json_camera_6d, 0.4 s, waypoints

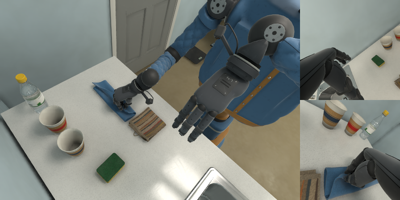R -130 32 842, -15 56 81, -98 -1 -18, 0, tips 16 37 124, 24 51 125, 6 50 125, -13 48 121. L 112 33 449, -13 56 82, 71 -53 48, 96, tips 17 13 122, 29 -106 123, 6 -107 125, -18 -107 121. Camera 758, 13 -56 -82
{"right": {"position": [-0.130, 0.032, 0.842], "rotation": [0.088, 0.826, -0.557, -0.984, -0.014, -0.176], "gripper": 0.000, "thumb": [0.016, 0.037, 0.124], "index": [0.024, 0.051, 0.125], "middle": [0.006, 0.050, 0.125], "ring": [-0.013, 0.048, 0.121]}, "left": {"position": [0.112, 0.033, 0.449], "rotation": [-0.697, -0.638, 0.328, 0.705, -0.525, 0.476], "gripper": 0.096, "thumb": [0.017, 0.013, 0.122], "index": [0.029, -0.106, 0.123], "middle": [0.006, -0.107, 0.125], "ring": [-0.018, -0.107, 0.121]}}

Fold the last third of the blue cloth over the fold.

{"right": {"position": [-0.127, 0.033, 0.843], "rotation": [0.074, 0.825, -0.560, -0.986, -0.024, -0.166], "gripper": 0.000, "thumb": [0.021, 0.070, 0.109], "index": [0.022, 0.030, 0.115], "middle": [0.006, 0.040, 0.120], "ring": [-0.013, 0.049, 0.121]}, "left": {"position": [0.111, 0.033, 0.449], "rotation": [-0.697, -0.638, 0.327, 0.705, -0.525, 0.477], "gripper": 0.096, "thumb": [0.017, 0.013, 0.122], "index": [0.029, -0.106, 0.123], "middle": [0.006, -0.107, 0.125], "ring": [-0.018, -0.107, 0.121]}}
